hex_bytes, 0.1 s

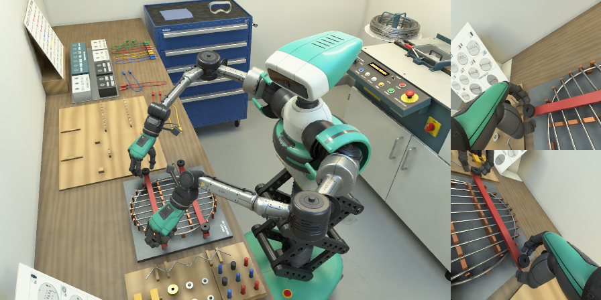R -277 903 1004, 0 100 0, -64 0 -77, 39, tips 15 20 124, 24 74 125, 6 74 125, -10 41 65, -21 39 59. L -173 901 701, 0 100 1, 81 -1 59, 39, tips 15 -20 124, 24 -74 125, 6 -74 125, -10 -41 65, -21 -39 60. Base. Camera 965, 1 63 78, 100 -1 0

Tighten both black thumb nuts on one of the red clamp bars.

7FA80B7F280E7EB5F99708008008008008008008008008008008008008008008008047FB80680580661096F800800800800800800800800800800800800800800800800800800
